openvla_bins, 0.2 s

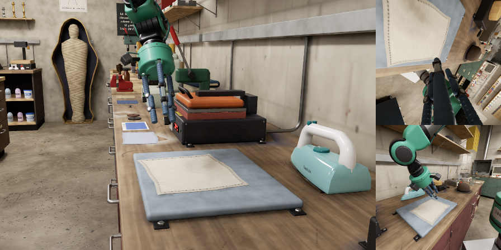R -62 -26 902, 16 89 -42, 93 -27 -23, 40. Camera 336, 1 -98 -21

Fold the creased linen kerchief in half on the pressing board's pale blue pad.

112 143 156 116 123 126 79
